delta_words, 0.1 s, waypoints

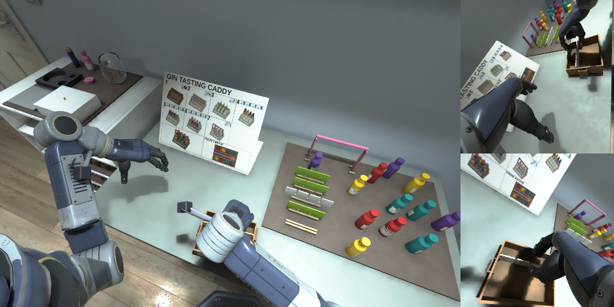R -6 618 236, -13 99 -2, 47 8 88, 24, tips 15 28 125, 24 66 126, 6 68 126, -10 40 66, -22 39 59. L -249 528 352, 0 100 0, -92 0 -39, 96, tips 15 12 123, 21 -106 124, 4 -106 125, -13 -107 122, -28 -104 102. Base. Camera 710, 0 78 63, 100 0 0

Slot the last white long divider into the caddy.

R right 16 up 21 away 7 tipaway 0 close 1t500499500i500500500m500498499r500500500l500500500 L right 1 ccw 1 B500500500
